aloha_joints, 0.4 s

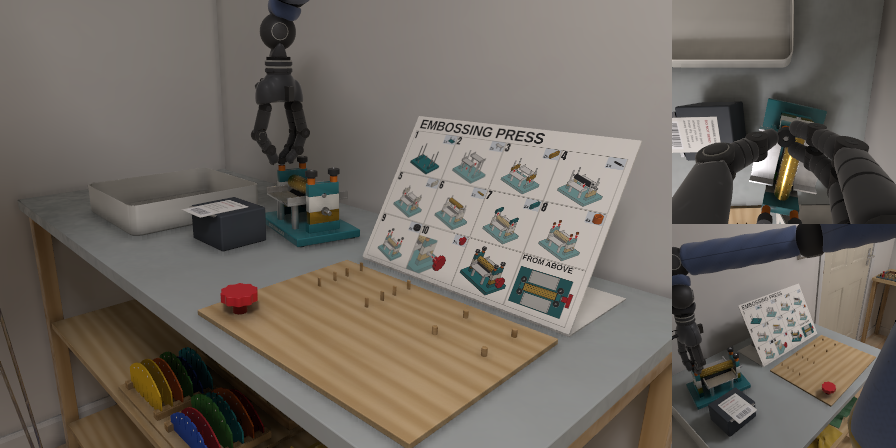R joints 72 8 -88 74 -83 -17 155, 783 111 164, 0 1 -100, 100 0 0, 12, tips 0 -19 177, 15 16 178, -15 16 178. Torso joints 946. Base. Camera 107 -975 389, 58 76 -29, 79 -61 0
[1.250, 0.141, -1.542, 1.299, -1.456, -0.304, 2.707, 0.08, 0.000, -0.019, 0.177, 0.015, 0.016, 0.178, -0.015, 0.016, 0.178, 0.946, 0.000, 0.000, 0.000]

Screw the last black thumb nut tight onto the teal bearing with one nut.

[1.306, 0.138, -1.634, 1.313, -1.398, -0.229, 2.559, 0.08, 0.000, -0.020, 0.177, 0.015, 0.017, 0.178, -0.015, 0.017, 0.178, 0.948, 0.000, 0.000, 0.000]
